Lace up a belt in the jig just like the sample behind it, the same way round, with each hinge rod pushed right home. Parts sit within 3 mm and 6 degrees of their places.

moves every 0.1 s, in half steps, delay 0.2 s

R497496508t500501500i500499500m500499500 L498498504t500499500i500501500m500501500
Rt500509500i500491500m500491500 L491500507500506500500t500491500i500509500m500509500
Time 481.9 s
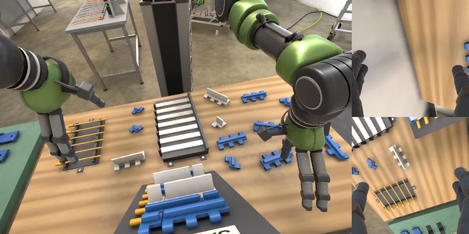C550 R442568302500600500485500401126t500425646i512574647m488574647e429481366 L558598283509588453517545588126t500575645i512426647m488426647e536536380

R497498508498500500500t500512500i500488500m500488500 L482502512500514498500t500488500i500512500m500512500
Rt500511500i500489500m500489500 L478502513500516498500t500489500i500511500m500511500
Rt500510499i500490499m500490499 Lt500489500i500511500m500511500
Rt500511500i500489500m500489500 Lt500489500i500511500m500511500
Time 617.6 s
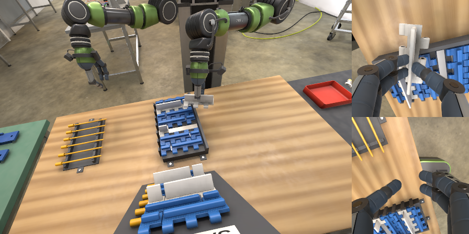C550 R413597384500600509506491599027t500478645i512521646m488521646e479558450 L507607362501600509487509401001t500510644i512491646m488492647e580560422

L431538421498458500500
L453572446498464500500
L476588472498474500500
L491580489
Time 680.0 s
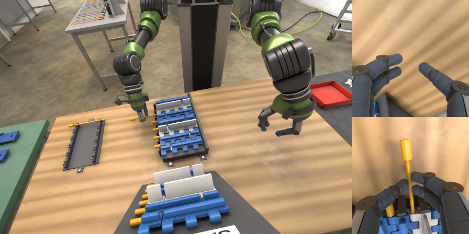C550 R451634365498600508483491598002t500490645i512508645m488508646e469557459 L566614326493600506576509436025t500522645i512480646m488479647e573560419

hold
hold
R500498502
hold
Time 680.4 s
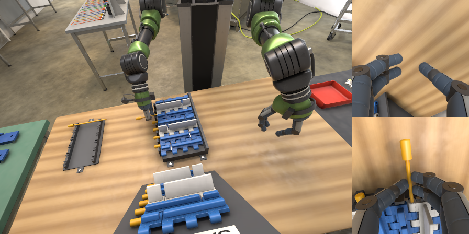C550 R456634365498600508483492598002t500490645i512508645m488508646e468557461 L566614326493600506576509436025t500522645i512480646m488479647e573560419

Rt500503499i500498499m500498499
Rt500501500i500499500m500499500
Rt500498500i500502500m500502500
Rt500497500i500503500m500503500
Rt500496500i500504500m500504500
Rt500492500i500508500m500508500
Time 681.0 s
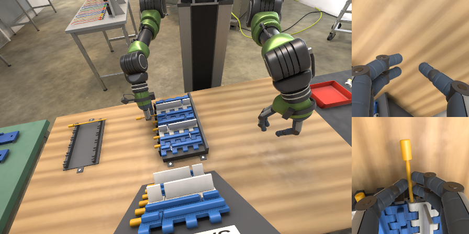C550 R456634365498600508483492598005t500488645i512510646m488510646e468557461 L566614326493600506576509436025t500522645i512480646m488479647e573560419

Ri500508501m500508501
Rt500495500
hold
Rt500499500i500502500m500502500
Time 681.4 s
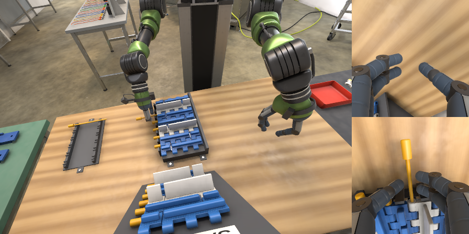C550 R456634365498600508483492598021t500480645i512518646m488518646e468557461 L566614326493600506576509436025t500522645i512480646m488479647e573560419

R498500502
R496500502
R490500499
R480498496
R458498494
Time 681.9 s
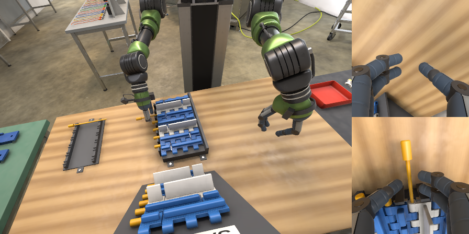C550 R456634365498600508483492598023t500479646i512520646m488520646e468557461 L566614326493600506576509436025t500522645i512480646m488479647e573560419

R433498490
R409500486
R397500483
R405500479
